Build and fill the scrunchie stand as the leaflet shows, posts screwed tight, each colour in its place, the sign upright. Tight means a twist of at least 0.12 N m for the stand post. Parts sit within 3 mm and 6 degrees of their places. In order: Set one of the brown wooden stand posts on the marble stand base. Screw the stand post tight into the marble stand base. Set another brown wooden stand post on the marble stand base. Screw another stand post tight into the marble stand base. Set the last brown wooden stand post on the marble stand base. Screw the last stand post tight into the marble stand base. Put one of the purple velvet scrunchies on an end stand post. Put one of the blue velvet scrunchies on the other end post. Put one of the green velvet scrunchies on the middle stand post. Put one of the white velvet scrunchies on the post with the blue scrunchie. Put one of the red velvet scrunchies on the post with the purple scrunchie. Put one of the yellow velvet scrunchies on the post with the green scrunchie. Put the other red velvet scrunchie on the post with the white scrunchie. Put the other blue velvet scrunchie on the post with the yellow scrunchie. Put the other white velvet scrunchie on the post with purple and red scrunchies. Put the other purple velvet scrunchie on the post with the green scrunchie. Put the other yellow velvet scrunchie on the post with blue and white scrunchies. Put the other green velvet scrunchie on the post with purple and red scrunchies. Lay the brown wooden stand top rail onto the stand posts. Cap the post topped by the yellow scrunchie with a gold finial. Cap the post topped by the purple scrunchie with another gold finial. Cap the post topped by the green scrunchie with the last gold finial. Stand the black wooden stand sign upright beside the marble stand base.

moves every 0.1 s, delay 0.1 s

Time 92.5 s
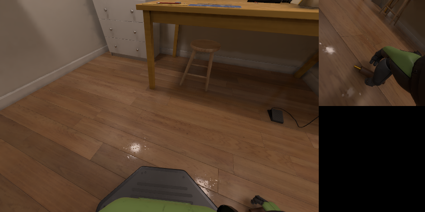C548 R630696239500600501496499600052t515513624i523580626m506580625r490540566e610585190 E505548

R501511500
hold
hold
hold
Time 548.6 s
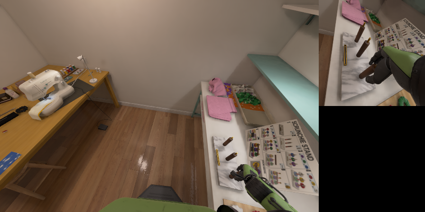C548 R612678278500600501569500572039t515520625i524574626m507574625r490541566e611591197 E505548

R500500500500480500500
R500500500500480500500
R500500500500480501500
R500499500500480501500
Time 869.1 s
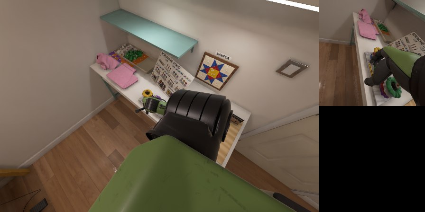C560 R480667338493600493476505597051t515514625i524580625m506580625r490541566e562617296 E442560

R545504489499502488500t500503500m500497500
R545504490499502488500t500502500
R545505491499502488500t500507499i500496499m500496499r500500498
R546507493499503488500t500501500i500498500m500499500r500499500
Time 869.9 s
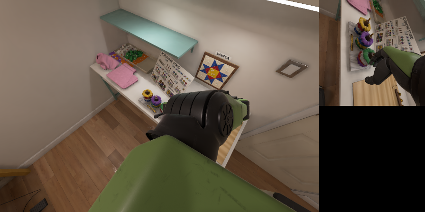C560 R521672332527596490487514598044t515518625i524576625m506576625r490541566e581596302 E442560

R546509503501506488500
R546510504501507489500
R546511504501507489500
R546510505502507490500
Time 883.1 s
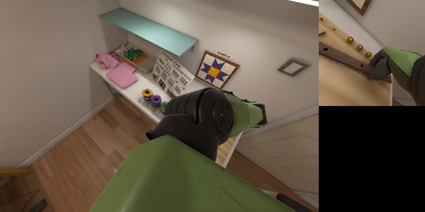C560 R637701336507599490567503575028t514529626i523567627m504578626r490541566e586594292 E442560

R499502499
hold
hold
R500500499500500501500t501504499i500496499m500498499
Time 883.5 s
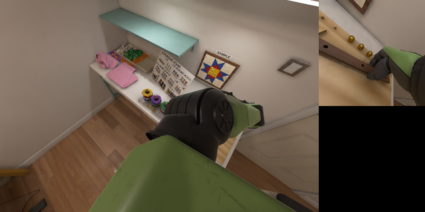C560 R637702336507599490567503575028t514529626i523567627m504578626r490541566e586595292 E442560

Rt501500500i500500501m499500500
Rt500499500i500501500m500499500
Rt500501500i500499500m500497501
Rt500501500i500499499m501495500
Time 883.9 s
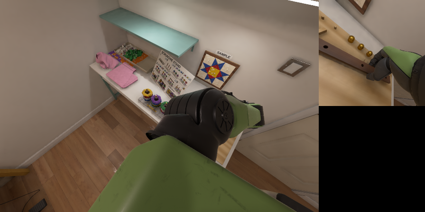C560 R637702336506599490567503575030t514528626i523568627m503577626r490541566e586595292 E442560

Rm501493500
Rm501493500
Ri499498500m500493500
Rm500494500
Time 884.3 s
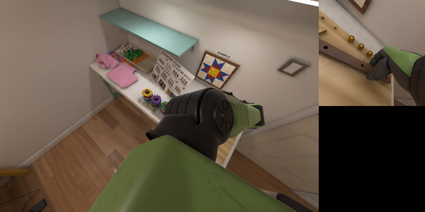C560 R636702336506599490567503575026t514527626i523568627m504570626r490541566e586595292 E442560

Rt500502500m500494500
Rt499503499
Rt499504499m501495499
Rt499505499
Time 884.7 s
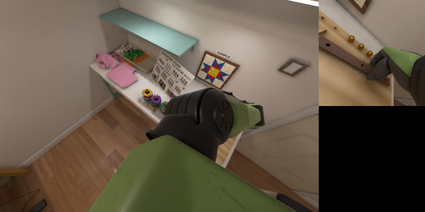C560 R636702336506599490567503575026t514526626i522567627m504567627r490541566e586595292 E442560

Ri501500500m500495498
Rt499506499m500495498
hold
Rt499507499m500495498
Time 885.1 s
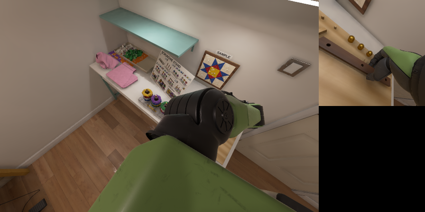C560 R637702336506599490567503575025t514526626i523567627m504566627r490541566e586595292 E442560

hold
Rt499508499
Rm500495498
Rt499508498m500494497
Rt499508498
Ri499500500
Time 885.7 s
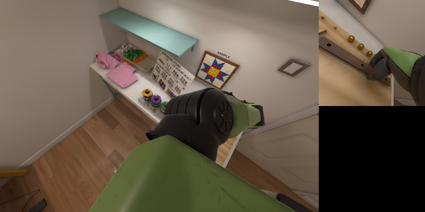C560 R637702336506599490567503575025t514527626i523567627m504567626r490541566e586595292 E442560

Rt500509498m501493498
hold
hold
Rt499509498
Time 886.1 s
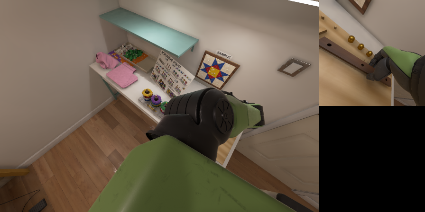C560 R637702336506599490567503575025t514528626i522568627m505567626r490541566e586595292 E442560

Rm500492497
Ri501499499
Rt499510498m500491497
hold
Ri500499500
hold
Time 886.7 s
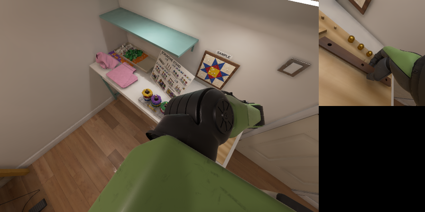C560 R637702336506599490567503575024t514528626i523568627m504567626r490541566e586595292 E442560

Rm501491497
Rt499511498i499498500m501490497
hold
Rm500490497
hold
Rt499511497
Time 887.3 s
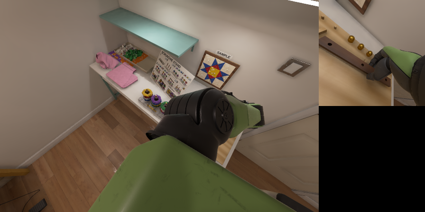C560 R637702336506599490567503575024t514528626i522567627m505567626r490541566e586595292 E442560

Rm500490496
Rt499512497
Ri500498500m500489496
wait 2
Rt499513497m500489496
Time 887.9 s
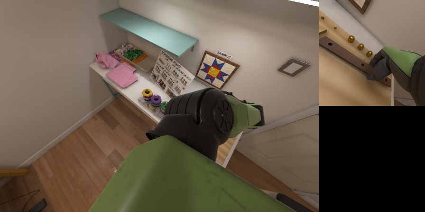C560 R637702336506599490567503575024t514528626i522567627m504566626r490541566e586595292 E442560

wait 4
Ri501499499
hold
Rt499514497
hold
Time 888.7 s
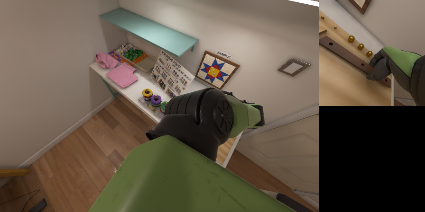C560 R636702336506599490567503575024t514528626i523567627m504566626r490541566e586595292 E442560

hold
R500498500i499498500m501488496
R500492500e499493500
R500485500e498486500
R500480499m500488495e499481500
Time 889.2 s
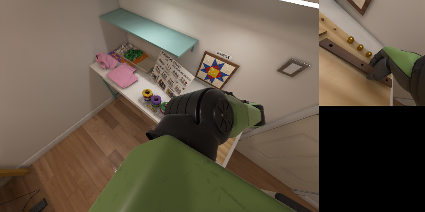C560 R637702336506599490567503575024t514528626i523567627m505566626r490541566e586595292 E442560

R499481499e499482500
R499487500
hold
hold
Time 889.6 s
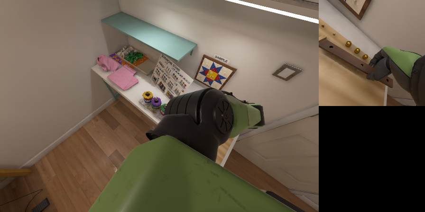C560 R636702336506599490567503575024t514528626i523567627m504566626r490541566e586595292 E442560

hold
hold
hold
R500499500
Rt499515497
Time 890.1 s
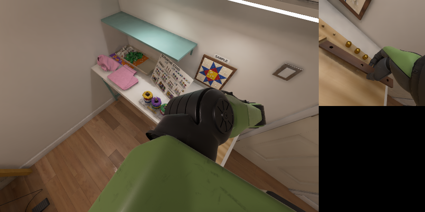C560 R636701336506599490567503575024t514528626i523567627m504566626r490541566e586594292 E442560

hold
hold
hold
hold
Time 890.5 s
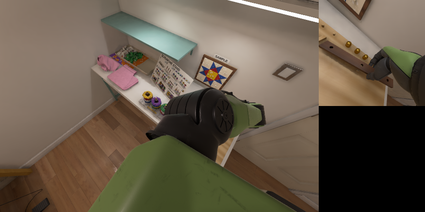C560 R636701336506599490567503575024t514528626i523567627m504566626r490541566e586594292 E442560

Rm501488495
hold
Rt498515496
hold
hold
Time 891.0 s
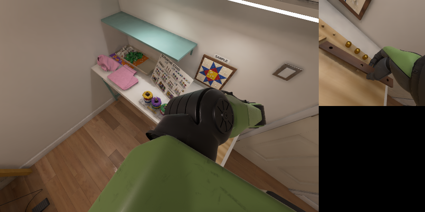C560 R636701336506599490567503575024t514528626i523567627m505566626r490541566e586594292 E442560

hold
Ri500498500
hold
hold
hold
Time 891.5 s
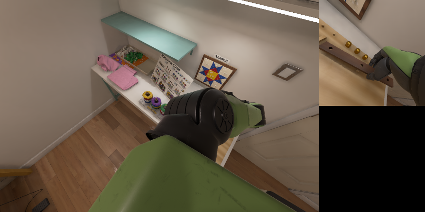C560 R636701336506599490567503575024t514528626i523567627m505566626r490541566e586594292 E442560

Rm500488495
hold
Ri499498500
hold
hold
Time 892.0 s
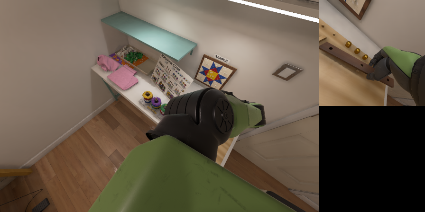C560 R636701336506599490567503575024t514528626i522567627m504566626r490541566e586594292 E442560

hold
hold
Ri500498499
hold
Ri501499499
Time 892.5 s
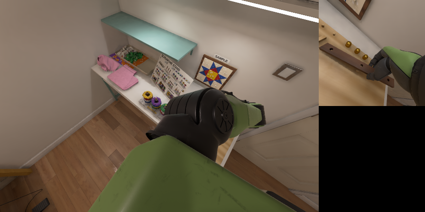C560 R636701336506599490567503575024t514528626i522567627m504566626r490541566e586594292 E442560

hold
hold
hold
hold
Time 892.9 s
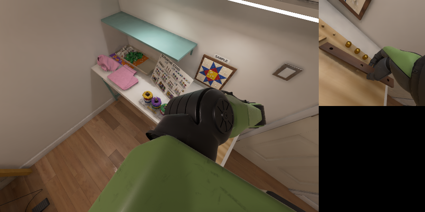C560 R636701336506599490567503575024t514528626i523567627m504566626r490541566e586594292 E442560

hold
R499497501501500501500t499515496
R498495503501501503500
R498494505502501504500
R496493507502501505500i499498500
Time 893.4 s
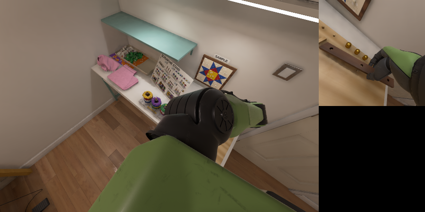C560 R636700337504600491567504574024t514528626i523567627m504566626r490541566e587592293 E442560

R492494510502501504500
R488497513502501502500
R485500516502500501500
R485500516502499501500m500488496
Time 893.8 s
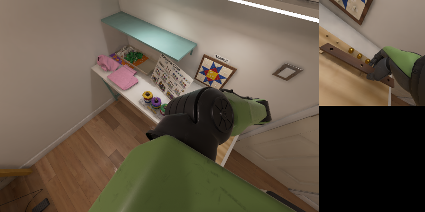C560 R632698342499600494568505573024t514528626i522567627m504566626r490541566e588590295 E442560

R487500513502500501500
R491500509502500501500
R495500505i500498500
hold
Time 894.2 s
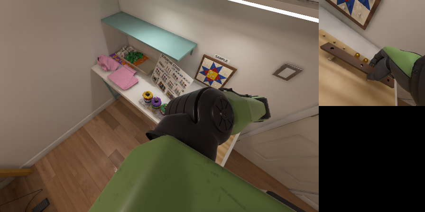C560 R627698346498600496568504574024t514528626i522567627m504566626r490541566e588589297 E442560

Rm501488495
hold
hold
hold
